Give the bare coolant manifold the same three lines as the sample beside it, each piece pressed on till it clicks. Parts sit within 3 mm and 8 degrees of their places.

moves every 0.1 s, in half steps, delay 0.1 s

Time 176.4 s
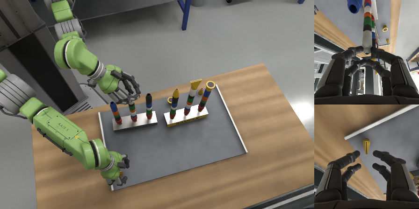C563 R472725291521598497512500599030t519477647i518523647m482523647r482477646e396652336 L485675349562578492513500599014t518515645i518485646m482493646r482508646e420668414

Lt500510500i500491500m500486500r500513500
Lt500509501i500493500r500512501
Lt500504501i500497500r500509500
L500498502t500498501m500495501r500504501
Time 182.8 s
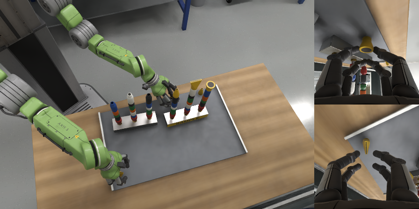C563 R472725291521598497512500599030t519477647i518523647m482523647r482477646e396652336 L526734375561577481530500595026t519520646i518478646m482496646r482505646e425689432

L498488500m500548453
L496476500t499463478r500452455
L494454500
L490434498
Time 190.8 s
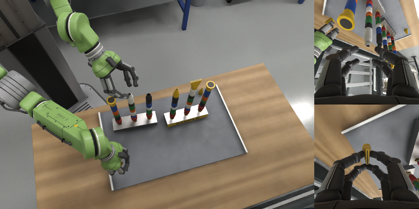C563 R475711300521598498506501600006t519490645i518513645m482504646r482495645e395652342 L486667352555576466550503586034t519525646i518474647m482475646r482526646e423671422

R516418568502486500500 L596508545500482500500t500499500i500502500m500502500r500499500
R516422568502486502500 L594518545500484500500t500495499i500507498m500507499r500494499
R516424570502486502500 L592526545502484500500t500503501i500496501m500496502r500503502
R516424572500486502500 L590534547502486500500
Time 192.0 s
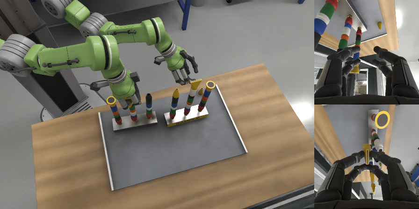C563 R486665343520598503481501598006t519490645i518513645m482504646r482495645e404632360 L544693380560579485523501597031t519524646i518477646m482477647r482523647e445673425

R500488516 L560580532500492496500
R498496508500498500500 L554584528502492496500
L550582524500490496500
L538574518500492494500
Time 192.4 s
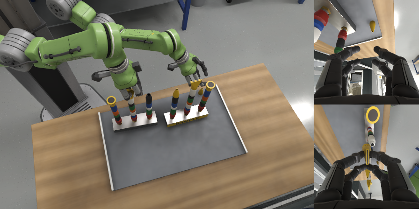C563 R487663346520598504480501598006t519490645i518513645m482504646r482495645e404631361 L557711387561579489517500598031t519524646i518477646m482477647r482523647e451675426

L526562512500494494500
L514542506500496494500
L504526502500496496500
L498512500
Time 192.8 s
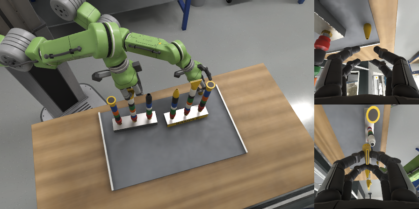C563 R487663346520598504480500598006t519490645i518513645m482504646r482495645e404631361 L564722389564577492513500599031t519524646i518477646m482477647r482523647e452676425

hold
hold
R496498500
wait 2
R494498498
L496496498
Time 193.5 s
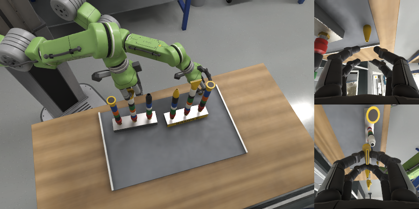C563 R487663346520598504480500598006t519490645i518513645m482504646r482495645e404631361 L564724389564576493512500599031t519524646i518477646m482477647r482523647e452676425

hold
hold
hold
R494502512502502500500
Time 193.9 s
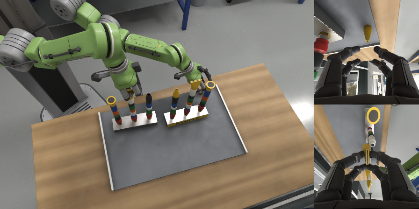C563 R487663345520598504480500598006t519490645i518513645m482504646r482495645e404631361 L564724389564576493512500599031t519524646i518477646m482477647r482523647e452676425

R490506520504502500500
R490510520
R492512516502500502500
R494512508
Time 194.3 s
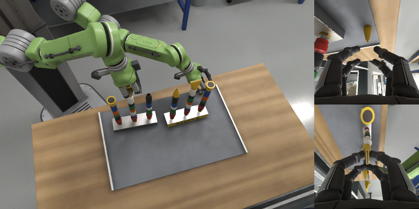C563 R486665349520598505481498598006t519490645i518513645m482504646r482495645e403633362 L564724389564576493512500599031t519524646i518477646m482477647r482523647e452676425

R496512502
R496514500
R496516500
R496522500
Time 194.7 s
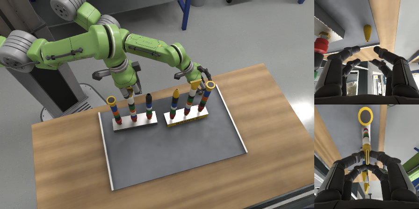C563 R486668350519598506481498598006t519491645i518513645m482504646r482495645e403635362 L564724389564576493512500599031t519524646i518477646m482477647r482523647e452676425

R496526498
R496528498
R498530498t500534476
hold
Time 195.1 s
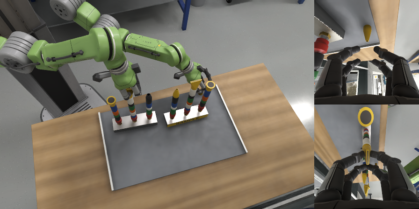C563 R486669349520598505481498598006t519491644i518513645m482504646r482495645e404636362 L563723389564576492512500599031t519524646i518477646m482477647r482523647e453676425

hold
R496522500
hold
R496520500
R496508500
R496498502
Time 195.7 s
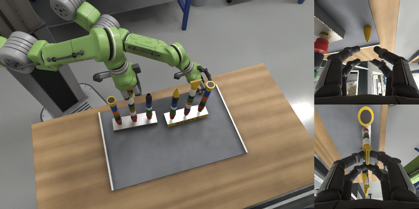C563 R486669349519598505481498598006t519491644i518513645m482504646r482495645e404635362 L563724389564576492512500599031t519524646i518477646m482477647r482523647e453676425

R496496502
hold
hold
hold
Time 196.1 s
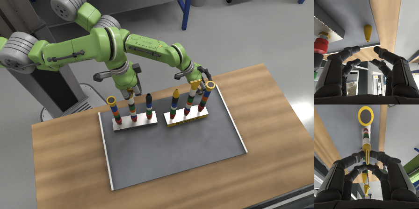C563 R486669350519598506481498598006t519491644i518513645m482504646r482495645e403636362 L564724389564576493512500599031t519524646i518477646m482477647r482523647e452676425

hold
hold
hold
R498498502 L498512502
R498498502t499527483i500460473m500460468r500538471 L496526502500502500500
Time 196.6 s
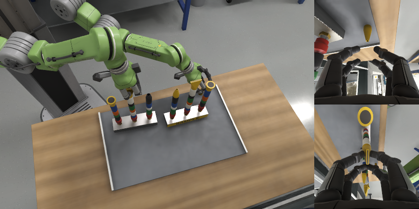C563 R486669350519598506481498598006t519491645i518513645m482504646r482495645e403636362 L564724389564576492512500599031t519524646i518477646m482477647r482523647e452676425

Rt500510496i500484494m500484492r500515493 L496536502
Rt500499500i500500501m500500501r500500501 L496538502t500498500i500502500m500503500r500497500
Ri500501500m500501500r500499500 L498532502t500495500i500504500m500505500r500495500
Rt500499499i500501499m500501499r500499499 L498522500m500505500r500495500
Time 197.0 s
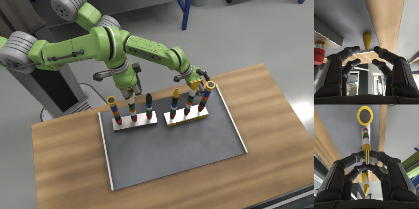C563 R486669350519598506481498598009t519489645i518514646m482505647r482494646e403635363 L564731389564577492513500599030t519523646i518477646m482477647r482523647e453677425

Rt500499499i500502499m500501499r500499499 L496510500t500495500i500504500m500505500r500495500
Rt500495500i500505500m500506500r500494500 Lt500495500i500504500m500505500r500495500
Rt500487501i500511500m500516500r500487500 Lt500495500i500504500m500505500r500495500
Rt500489501i500509500r500487500 Lt500495500i500504500m500505500r500495500
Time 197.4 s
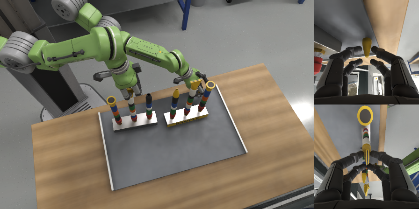C563 R486669350519598506481498598015t519486645i518517646m482508646r482491646e403636363 L564734389564577492513500599019t519517646i518482646m482483647r482517647e453677425

Rt500495501i500504501r500490501 Lt500495500i500504500m500505500r500494500
Ri500499501 Lt500501500i500499500m500505500r500494500
Lm500505500r500494500
Lm500506500r500494500
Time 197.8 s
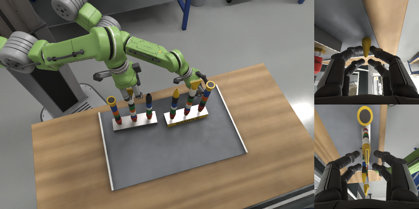C563 R486669350519598506481498598032t519477646i518524646m482522646r482478646e403636363 L564734389564577492513500599014t519514647i518483647m482489647r482510647e453677425

Lm500506500
Lt499484493i500521491m500520489r500480488
Lt500497500i500502500m500503499r500497499
Lt500495498i500507497m500511495r500489495
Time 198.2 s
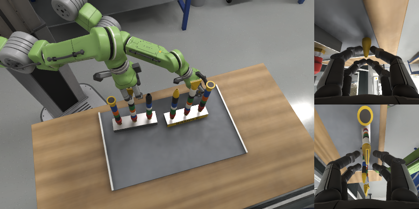C563 R486669350519598506481498598030t519477646i518523647m482522646r482478647e403636363 L564734389564577492513500599012t518513646i518485646m482494646r482505646e453677425

L498496500t500480490i500529485m500531481r500469481
R496494500 L498488500t500467478i500545467m500546460r500454460
R496488500 L496478500t500464474i500549461m500549452r500451452
R496478500 L486464496500498500500m500549453
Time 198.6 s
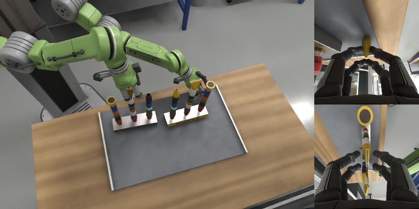C563 R486668350519598506481498598030t519477646i518523647m482522646r482478647e404635363 L564733389564576492513500599009t519512645i518486645m482495646r482504646e453677425

R494470500 L472452490500496502500t500465476i500548462
R486466490 L454438480500492504500r500452453
R476466478500498500500i500499500r500501500 L438432472500490504500
R460474456500496500500t500503499i500494498m500495498r500506498 L428428468500490506500
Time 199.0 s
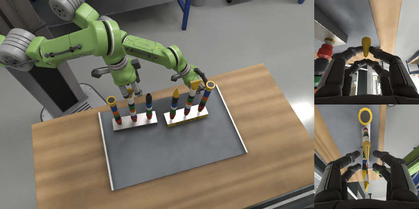C563 R485663349519598506481498598030t519477646i518523647m482522646r482478647e403632362 L559724387563577494510500600009t519511645i518486645m482495646r482504646e449677425

R448482434t500501500i500499500m500499500r500501500 L424426468500492506500
R442496420500500498500r500499500 L424426468502494506500
R439508416500504498500m500502501 L426428468502496506500
R441518414500506500500 L426426468500498506500
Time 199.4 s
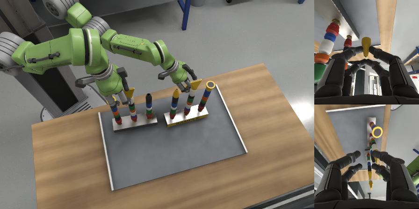C563 R476660337520598506480498598026t519478646i518520646m482521646r482480646e397631356 L543709381561579497504500600009t519511645i518486645m482495646r482504646e441677423

R445524414498506500500i500501500 L426426468
R447528414498506500500 L428426466500502502500
R447530416 L428428464502504502500
R447532416e472514466 L428428462502504500500e494482486
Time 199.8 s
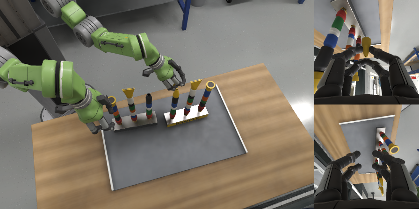C563 R464665318521598505484499599028t519478646i518522647m482522646r482478646e389636349 L528693374559580497504501600009t519511645i518486645m482495646r482504646e436673421

R450534420e474512468 L428430458500506498500e484484476
R456530434498498502500 L430434456500508496500e482480478
R464524450498496502500 L432438456500508496500
R478520470 L442448462500506496500
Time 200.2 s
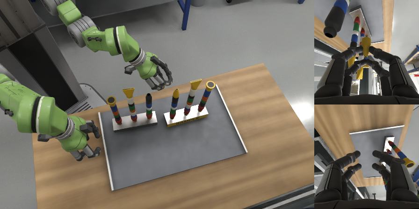C563 R454672301521598504484499599028t519478646i518522647m482522646r482478646e384639342 L513678365561579495509500600009t519511645i518486645m482495646r482504646e431670418

R488516486498498500500 L454462468500504496500
L470474478500504496500
L482486486
L490494494
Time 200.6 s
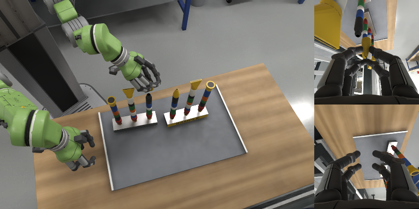C563 R451675296520598504482500598028t519478646i518522647m482522646r482478646e382640340 L503670358563577492512500599009t519511645i518486645m482495646r482504646e428667415

hold
hold
L498498502
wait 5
R500500502 L500500504500500498500
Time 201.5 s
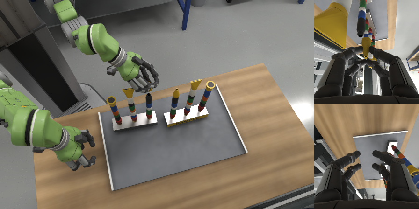C563 R451675297520598504482500598028t519478646i518522647m482522646r482478646e382640340 L502669357563577492513500599009t519511645i518486645m482495646r482504646e428667414

hold
hold
hold
L496502490498500500500e506508488
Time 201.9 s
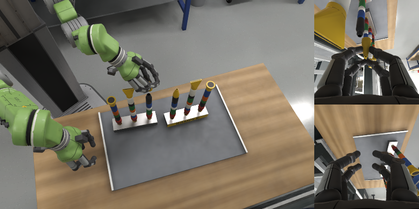C563 R451676297520598504482500598028t519478646i518522647m482522646r482478646e382641340 L502669357564576492513500599009t519511645i518486645m482495646r482504646e428667414

L496506482e506508484
L496508482498500500500e502504488
L498508486t500466477i500549461e500500494
L498512494e500502500
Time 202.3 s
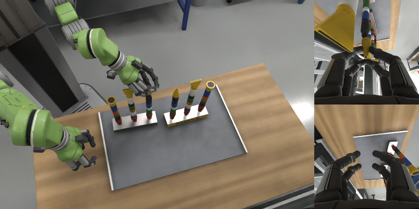C563 R451676296520598504482500598028t519478646i518522647m482522646r482478646e382641340 L502671353564576491513501599009t519511645i518486645m482495646r482504646e428668412

L498512502
L498514504
L498518502
R498498502 L500522502
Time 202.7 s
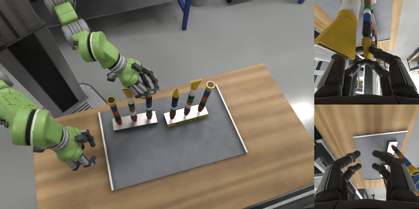C563 R451675297520598504482500598028t519478646i518522647m482522646r482478646e382641340 L501673353564576491512502599009t519511645i518486645m482495646r482504646e427669413

L502524500
L504526502
L504526502
hold
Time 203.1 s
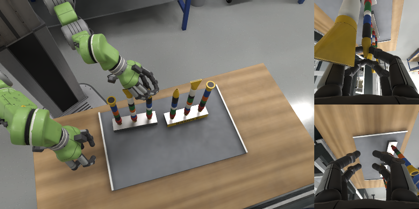C563 R451675297520598504482500598028t519478646i518522647m482522646r482478646e382641340 L502675353564576490513502599009t519511645i518486645m482495646r482504646e427670414

L502520502t500466476i500548462
hold
hold
L500508502
L496498504
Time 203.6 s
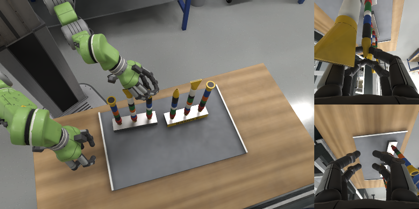C563 R451675297520598504482500598028t519478646i518522647m482522646r482478646e382641340 L502675353564576490513502599009t518510644i518485645m482495646r482504646e427670414

L496496502
hold
hold
L496498504
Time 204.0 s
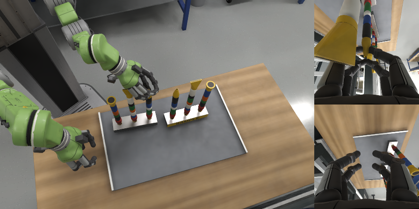C563 R451676297520598504482500598028t519478646i518522647m482522646r482478646e382641340 L501675353564577491513501599009t519511644i518486645m482495646r482504646e427670414

hold
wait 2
Lt500481490i500529485m500530481r500470481
Lt500500501i500501500m500501500r500499500
Lt500501500i500499500m500499500r500501500
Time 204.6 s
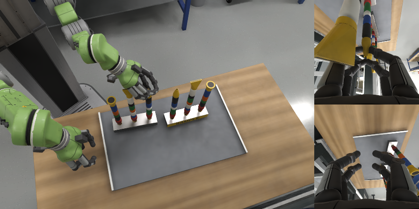C563 R451675297520598504482500598028t519478646i518522647m482522646r482478646e382641340 L501675353564576491513501599009t519511644i518486645m482495646r482504646e427670414

Lt500501500i500499500
Lt500501499i500499500m500499499r500501499
Lt500502499i500499499m500499499r500501499
Lt500510500i500491500m500488500r500512500
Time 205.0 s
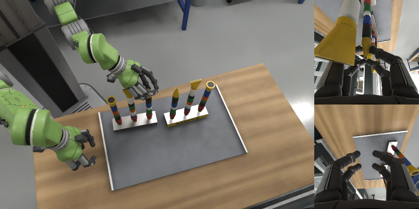C563 R451675297520598504482500598028t519478646i518522647m482522646r482478646e382641340 L501675353564576491513501599015t519514645i518483646m482492646r482507646e427670414

Lt500512501i500488500m500485500r500516500
Lt500509501i500491501
Lt500502501i500498501m500492500
Li500502501
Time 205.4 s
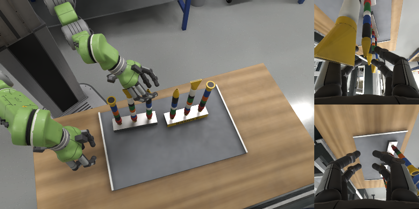C563 R451675297520598504482500598028t519478646i518522647m482522646r482478646e382641340 L501675353564576491513501599036t519525646i518473646m482478646r482522646e427670414

Li500504500
Li500503500
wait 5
L498496500
L498492500
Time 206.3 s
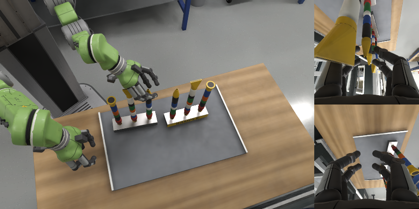C563 R451675297520598504482500598028t519478646i518522647m482522646r482478646e382641340 L501675353564576491513501599031t519524646i518476646m482476646r482523646e427670414

L498482502
L498470502
L502462508
L506458516500502504500
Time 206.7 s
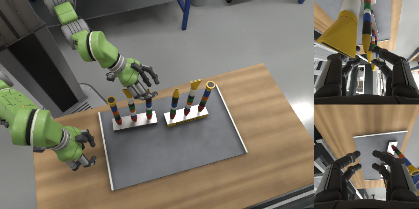C563 R451675297520598504482500598028t519478646i518522647m482522646r482478646e382641340 L501671353564576491513501599031t519524646i518476646m482476646r482523646e428668413

L514454536500502506500
L522450558502502508500
L528450578502500508500t500506500i500494500m500494500r500507500
L527456590502496506500t500512500i500488500m500488500r500512500
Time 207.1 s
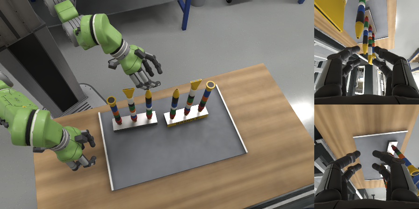C563 R451675297520598504482500598028t519478646i518522647m482522646r482478646e382641340 L505660362560579490514501599031t519524646i518476646m482476646r482523646e432661415

L521464596502494504500t500514500i500485500m500485500r500515500
L513474598502494498500
L503484588500496494500i500494500m500494500
L494492572500498492500
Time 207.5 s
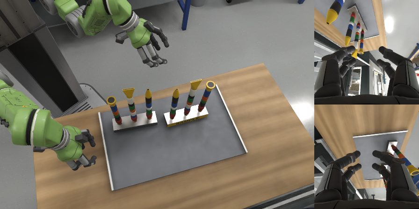C563 R451675297520598504482500598028t519478646i518522647m482522646r482478646e382641340 L510654383560580493511501599060t519538646i518462647m482462646r482538647e432661424

L492498552500500492500
Re502498498 L492502532502502494500e494524512
L494502516
hold
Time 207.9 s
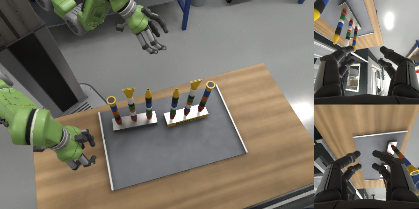C563 R451675297520598504482500598028t519478646i518522647m482522646r482478646e382641340 L509653392564577492512501599061t519539646i518461647m482461647r482539646e430665428

L498500500500500500500
hold
hold
hold
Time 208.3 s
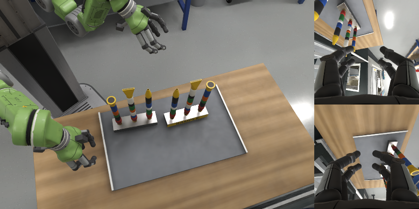C563 R451675297520598504482500598028t519478646i518522647m482522646r482478646e382641340 L509654393564577492512500599061t519539646i518461647m482461647r482539646e430665428

hold
hold
hold
hold
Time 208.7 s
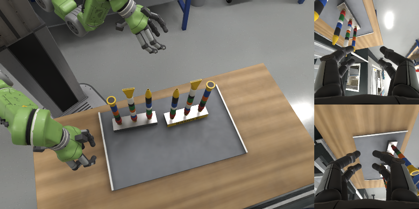C563 R451675297520598504482500598028t519478646i518522647m482522646r482478646e382641340 L508654393564577492512500599061t519539646i518461647m482461647r482539646e430665428

hold
hold
hold
hold
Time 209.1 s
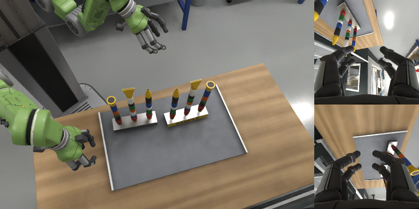C563 R451675297520598504482500598028t519478646i518522647m482522646r482478646e382641340 L508654393564577492512500599061t519539646i518461647m482461647r482539646e430665428

done
